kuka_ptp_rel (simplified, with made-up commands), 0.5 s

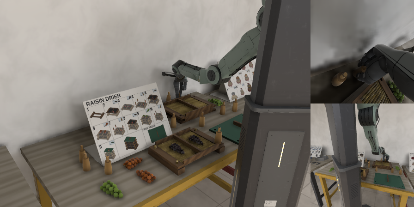R joints -31 37 50 -29 -63 54, 727 306 48, 0 0 -100, 97 -26 0, 20, tips 20 33 149, 31 72 151, 8 74 150, -13 48 75. Torso joints 679. Base. Camera -1058 466 782, 91 0 -41, 0 -100 1

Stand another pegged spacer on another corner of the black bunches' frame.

PTP_REL {A1 -0.63, A2 -4.59, A3 17.30, A4 3.73, A5 -9.56, A6 -10.24}
GRIP(4.9)
SET_thumb({thumb_x -0.1, thumb_y 4.4, thumb_z -2.0})
SET_index({index_x 0.2, index_y -2.2, index_z -1.7})
SET_middle({middle_x -0.3, middle_y -2.3, middle_z -1.0})
SET_ring({ring_x 0.0, ring_y 1.3, ring_z -4.7})
